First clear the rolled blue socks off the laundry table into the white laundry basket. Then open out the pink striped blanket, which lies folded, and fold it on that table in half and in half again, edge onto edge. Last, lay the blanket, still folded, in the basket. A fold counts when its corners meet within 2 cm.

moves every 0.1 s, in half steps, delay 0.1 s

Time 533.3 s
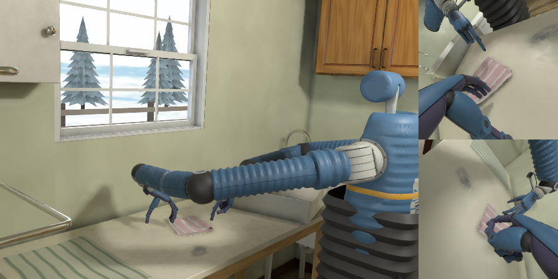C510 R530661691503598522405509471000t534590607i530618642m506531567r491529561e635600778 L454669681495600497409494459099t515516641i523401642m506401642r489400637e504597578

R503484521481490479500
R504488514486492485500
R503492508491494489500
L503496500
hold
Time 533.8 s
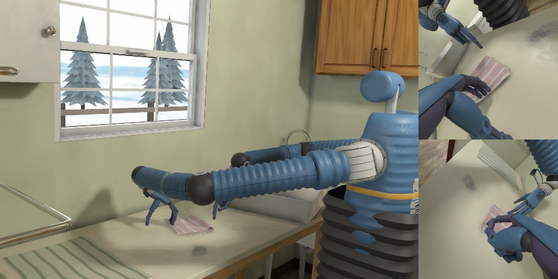C510 R531658695519598508411521460000t534590607i530618642m506531567r491529561e637599780 L455671680495600497409494459099t515516641i523401642m506401642r489400637e504598578

hold
R504496501
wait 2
Rt500499501
Rt500486516i498498500m500499509r500499503
Rt495447536i496496500m499507540r500497522
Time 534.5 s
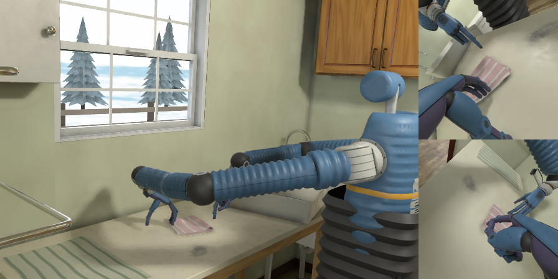C510 R531658695519598508411521460000t534590607i530618642m506531567r491529561e637598780 L455671680495600497409494459099t515516641i523401642m506401642r489400637e504598578

Rt487415536i494494500m500545568r498524563
Rt484410519i495495500m501572562r497569571
Rt486436500r498583550
Rt492464493
Rt496483494m500518500
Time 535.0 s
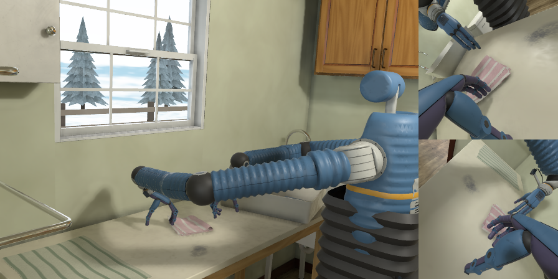C510 R531658695519598508411521460097t519490645i523611642m506593642r489586638e637599780 L455671680495600497409494459099t515516641i523401642m506401642r489400637e504598578

Rr501508498
hold
hold
Rr500501500
hold
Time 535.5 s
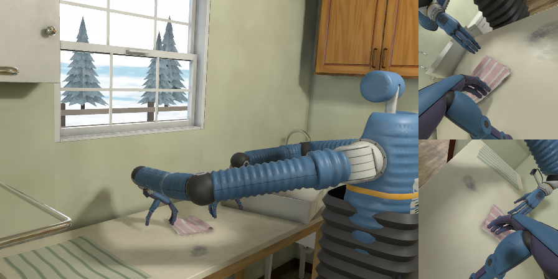C510 R531658695519598508411521460116t515474639i523611642m506611642r490612637e637599780 L455671680495600497409494459099t515516641i523401642m506401642r489400637e504598578

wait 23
R510514504498500506500 L503504505
R519530506494500513500 L502512510502498501500e500506521
R523540510493500518500 L503516508
R523538510493500518500 L502510501
R519536506493500515500 L503506500500500500500
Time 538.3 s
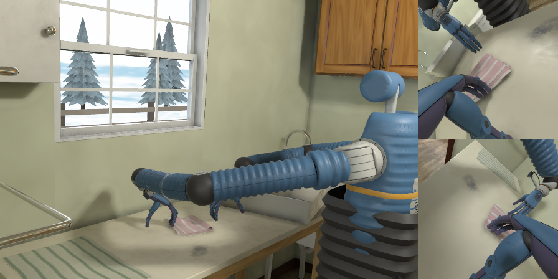C510 R533664696511599505409513460116t515473639i523611642m506611642r490612637e643604782 L454674682495600498409494459099t515516641i523401642m506401642r489400637e504599579

R511530502495500512500e524530505
R504524501 L501500498
R501522498
R497520497
R497518497
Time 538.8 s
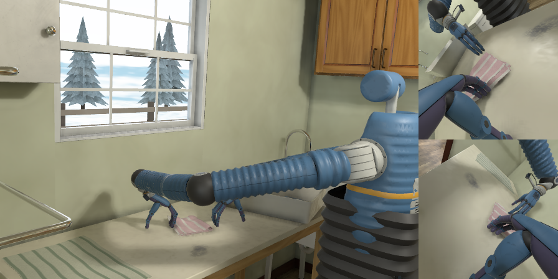C510 R535672697503600502409504459116t515473639i523611642m506611642r490612637e649611784 L454675682495600498409495459100t515516641i523401642m506401642r489400637e504599580

R498510499
R503502500499500502500
hold
hold
hold
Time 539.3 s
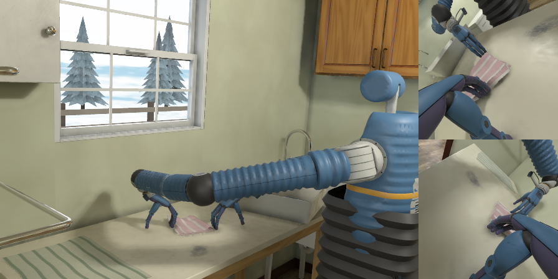C510 R534675696503600501409503459116t515473639i523611642m506611642r490612637e649613783 L454675682495600498409495459100t515516641i523401642m506401642r489400637e504599580

R500496500 L503498500
R494496498 Li501501500
R490496494
R487496491
R485494493 Li500501500
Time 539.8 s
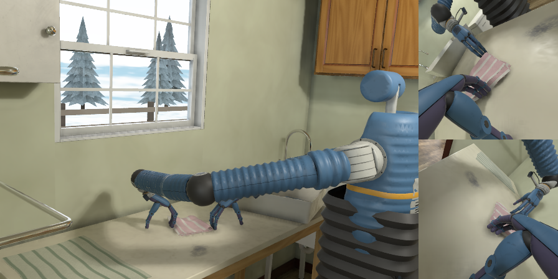C510 R532675695503600501409503459116t515473639i523611642m506611642r490612637e648613782 L454675682495600498409495459100t515516641i523401642m506401642r489400637e504599580

R485492493
R487490494
R487490494501500498500
R487488494503500497500
R485488493504500495500 Li500501501
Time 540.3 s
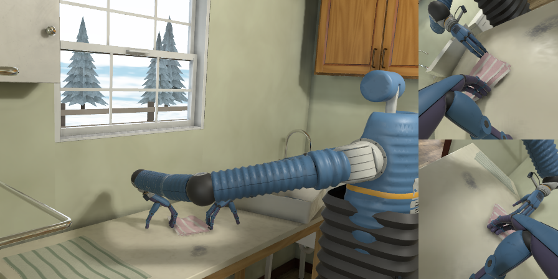C510 R528674694504600502409504459116t515473639i523611642m506611642r490612637e644613780 L454675682495600498409495459100t515516641i523401642m506401642r489400637e504599580

R487490491502500494500
R487492491504500493500
R484492494504500493500e463482479
R484490491502500491500
R484492494505500491500
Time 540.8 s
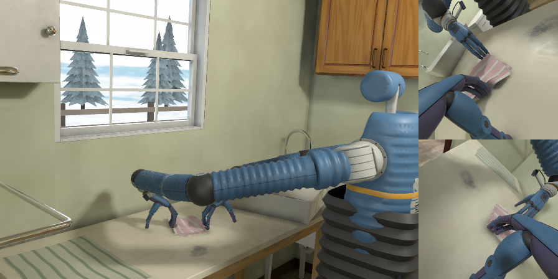C510 R524672692510599505409511459116t515473639i523611642m506611642r490612637e637609776 L454675682495600498409495459100t515516641i523401642m506401642r489400637e504599580

R485494490504500493500
R484492491504500493500 Li500501500
R484492491504500493500
R485492493502500494500
R493494496
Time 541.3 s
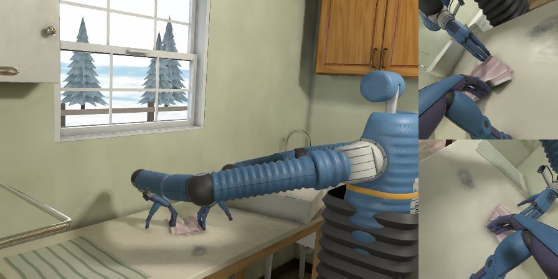C510 R519671690518598508410520460116t515473639i523611642m506611642r490612637e629605771 L454675682495600498409495459099t515516641i523401642m506401642r489400637e504599580

R498496499501500498500
hold
hold
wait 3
R502498501
hold
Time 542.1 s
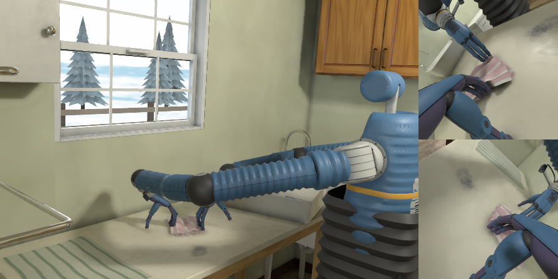C510 R518671689519598508411521460116t515473639i523611642m506611642r490612637e627605769 L454675682495600498409495459099t515516641i523401642m506401642r489400637e504599580

Rm500501499
R503498500
hold
Rm500501500
Li499500500
hold
hold
Rm500501501
Li501500500
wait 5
Rm501500499
hold
hold
hold
Rm500501500
hold
hold
Li499500500
hold
hold
hold
Li500500501
Rr499500500
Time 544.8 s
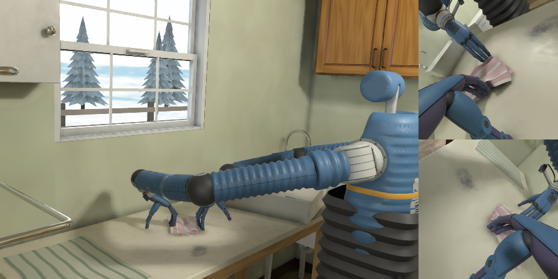C510 R518671689519598508411521460116t515473639i523611642m506611642r490612637e627605769 L454675682495600498409495459100t515516641i523401642m506401642r489400637e504599580

hold
Rm500501501
hold
hold
Li501500500
Rr501500500
Rm500500499 Li501500499
hold
hold
hold
hold
Li500500501
hold
Rr499500500
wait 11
Rm500501501
Li499500500
hold
Rr501500500
hold
Rm500500499
hold
Li500500499
hold
hold
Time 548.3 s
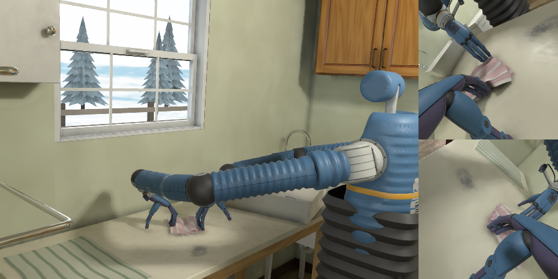C510 R518671689519598508411521460116t515473639i523611642m506611642r490611637e627605769 L454675682495600498409495459100t515516641i523401642m506401642r489400637e504599580

Li501500500
hold
Rr499501500 Li501499501
hold
hold
Rm501501500
hold
Rr501500500
Rm500501500
Li500500501
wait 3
Li500499500
hold
Li500499499
hold
Rm499500500
hold
Rr499500500
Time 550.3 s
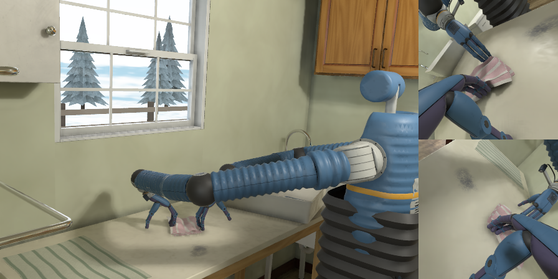C510 R518671689519598508411521460116t515473639i523611642m505611642r490612637e627605769 L454675682495600498409495459100t515516641i523401642m506401642r489400637e504599580

hold
Rm501500500
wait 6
Li500500501
hold
Rm500499500
hold
Li500499500
hold
Rm500501500
hold
hold
hold
Li500499499
hold
hold
hold
hold
Rm500501500
Li500500501
hold
hold
hold
R516494506 L495486496t500499500m500501500r500501500
R529488512 L490472494t500496502i500504500m500505500r500504500
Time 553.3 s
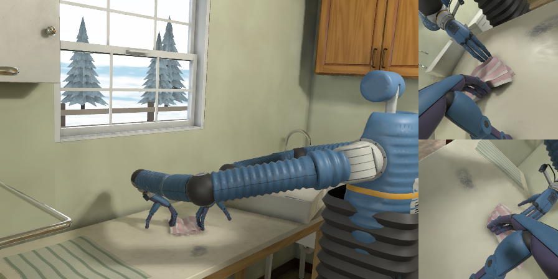C510 R518671689519598508411521460116t515473639i523611642m506611642r489612638e627605769 L454675682495600498409495459100t515516641i523401642m506401642r489400637e504599580

R531474513 L490458494t500495502i500508500m500508500r500508500
R526458509 L494448498t500490500i500510499m500510500r500510500
R526436509e508468518 L500428503t500490499i500511499m500510500r500511500e495474509
R529418512500502500500e510456522 L506414511500498500500t500492499i500504500m500505500r500505500e494468510
R535416517500508503500 L511430518500488500500i500504500m500504500r500504500e496476505
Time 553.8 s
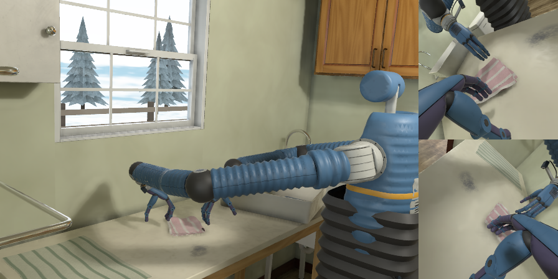C510 R525664692519598508411521460116t515473639i523611642m506611642r489612638e632601775 L452665681495600498409494459078t515505642i523412642m506412642r490411637e504595579

R543430521499516504500 L513460525499476502500t500500502i500503501m500501500
R546448524498524509500 L512480526497466500500t500504497i500501500
R546460526499532510500 L512484526497464500500t500503497i500501500
R549466529499536510500 L513488527499464502500t500501496
R552468529498536511500 L515488532499462502500
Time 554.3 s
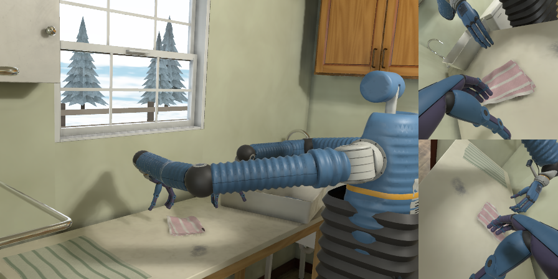C510 R535648698514599505404515476116t515473639i523611642m506611642r489612638e642594784 L454654687495600495421493440078t515509643i523416642m506415642r490415637e503591577

R555468529498534511500e549498529 L517490533499462502500t500495501
R556470527498534511500e546496526 L517490533499464502500t500496501i500503500m500502500
R553470527499534510500 L514488533500464503500t500487503i500508499m500505499
R549474526499530510500 L515490534500464500500t500498500i500499500m500501500e499496507
R535476520501524508500 L514490533499462502500m500499500e499492507
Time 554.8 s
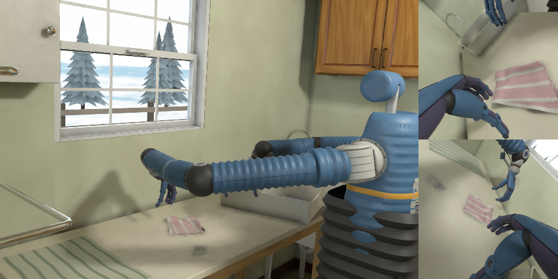C510 R547640705504600500400504508116t515473639i523611642m506611642r489612638e655593793 L457653695496600492445491417067t515501643i523419642m506417642r490415637e503590576

R525484511500516506500 L515490534499462502500e498492511
R513492506 L514490533499464502500e499492510
L517490533499464502500
L517490533499464502500
L515488534500464503500
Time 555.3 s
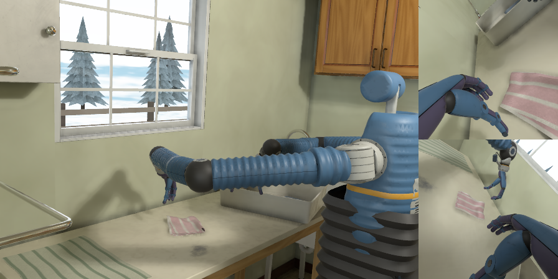C510 R552637708499600500402499520116t515473639i523611642m506611642r489612638e660593795 L461651704499599489477489403069t515500643i523416642m506417642r490415637e502587577

L515488534500464503500
L515488534499464502500
R504498501500502500500 L515490534499462502500e498486527
R504498501 L517490533499464502500e497482531
R503496500500500500500 L515488529497468503500
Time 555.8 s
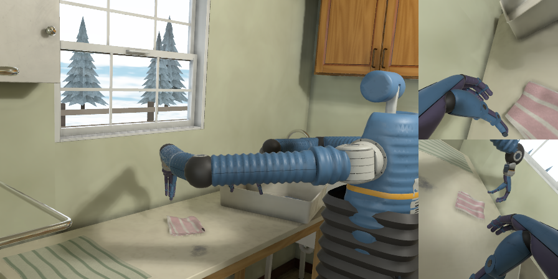C510 R552637708500600500402500521116t515473639i523611642m506611642r489612638e660593795 L464649713502599488510488401069t515500643i523416642m506417642r490415637e502583581

L512492523499474502500
R503496500 L508492515499482502500
L506494508499490502500
hold
L504496501
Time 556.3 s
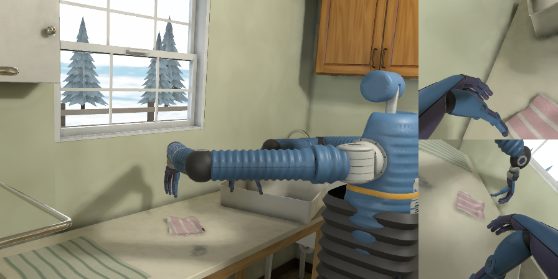C510 R552637708500600500402500521116t515473639i523611642m506611642r489612638e660593795 L466648718504599487531486406069t515500643i523416642m506417642r490415637e502580585

L504496501500500500500
hold
hold
hold
hold
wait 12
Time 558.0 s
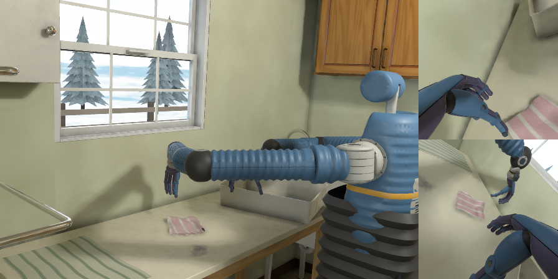C510 R552637708500600500402500521116t515473639i523611642m506611642r489612638e660593795 L466648719504599487531486406069t515500643i523416642m506417642r490415637e502580585

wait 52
L516514490502500501500t500499500i500501500r500501500
L531536482504500501500t500496500i500504500m500504500r500504500
L544556474506500502500t500495501i500505500m500505500r500505500
L549564471506500502500i500505500r500505500
L545568473506500502500t500497501i500502500m500501500e505530470
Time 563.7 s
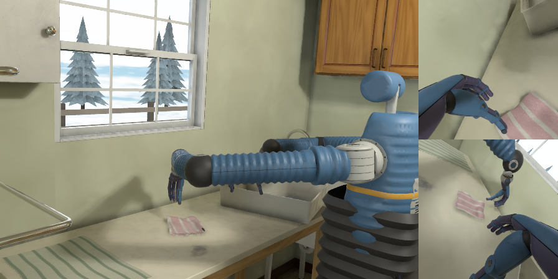C510 R552637708500600500402500521116t515473639i523611642m506611642r489612638e660593795 L472657715503599490531489406060t515495643i523420642m506420642r490419637e502584580

L534562482504500501500t500490502i500504500m500502500r500502500e504526483
L521554491503500500500t499500500i500501500m500500501e504526495
L510546498t500496501i500504500m500502500e503526505
L506534500t500506498i500499500m500501500e502518510
L503520500m500501500
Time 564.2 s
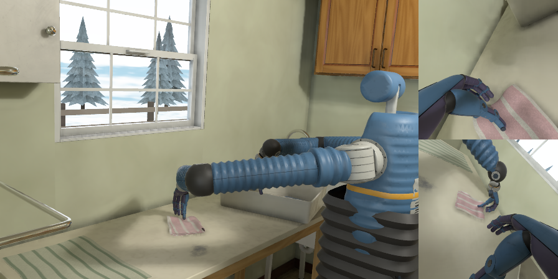C510 R552637708500600500402500521116t515473639i523611642m506611642r489612638e660593795 L478672712502600493531492405054t515491645i523423642m506422642r490422638e503590575

L503512500t500504499
L501512498
L503506500
Lm500499500
hold
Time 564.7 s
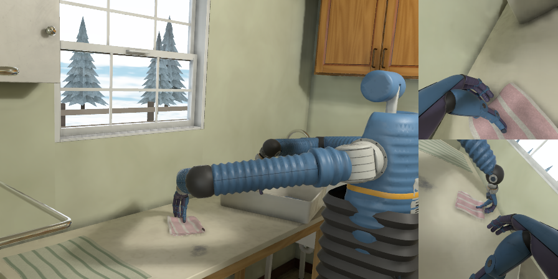C510 R553637708500600500402500521116t515473639i523611642m506611642r489612638e660593795 L478676712502600493531493405057t515495644i523423642m506423642r490422638e503592575

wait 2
Li501499501m500498500
hold
Li501498501
hold
Li500498501m500501500
hold
Lt500500499i500497501
hold
Li500499501r500501500
L504504495496500499500t500497500i500503500m500504500r500504500
L504504493t500494500i500507500m500507500r500508500
L505506491493500499500t500491500i500511500m500510500r500510500
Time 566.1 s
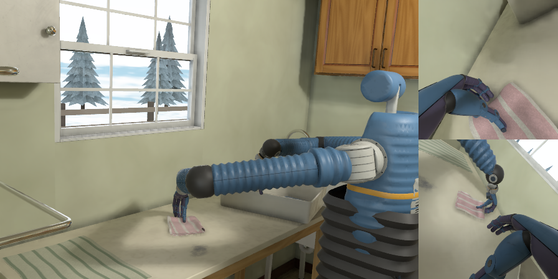C510 R552637708500600500402500521116t515473639i523611642m506611642r489612638e660593795 L478676712502600493531493405055t515493644i523423642m506423642r490423638e503592575

L506504490493500499500t500495500i500511500m500504500r500505500
L507504492493500499500t499495500i500504500m500505500r500505500
L505504491494500498500t500499500m500501500r500503500
L505504491494500498500t500488501i499504499m500504499r500505500
L505504491493500499500t501478500i499511497m500506498r500504500
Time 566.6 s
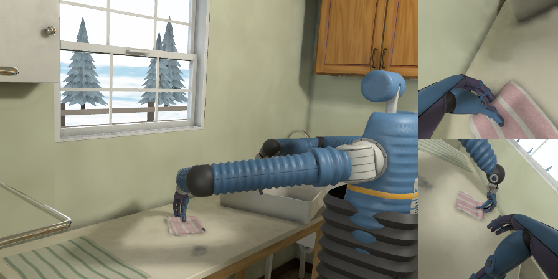C510 R552637708500600500402500521116t515473639i523611642m506611642r489612638e660593795 L479676710504599489531488406037t515484644i523433641m506432642r490433638e503591576

Lt501472500i499514497m500507498
Lt501476499m500506498r500503500
Lt501485500i500506500m500505500r500505500
Lt501493499i500503500m500503501r500506500
L503506500t500497500i500502501r500506500
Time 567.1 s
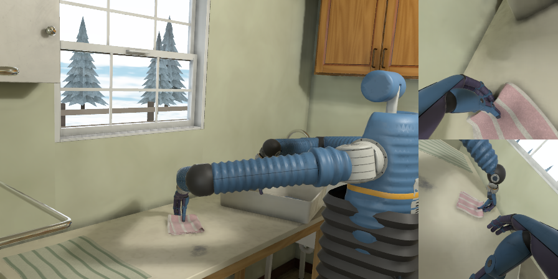C510 R553637708500600500402500521116t515473639i523611642m506611642r489612638e660593795 L479675709504599486531485406012t515469645i522443640m506440640r490439638e503591576

Lt500499500i500501501m500501501r500505500
Lt500499500r500505500
Lt500499500i500500501
Lt501500500m500500501r500503499
hold
Lr500502499
Lt500499500m500501500
Lr500502500
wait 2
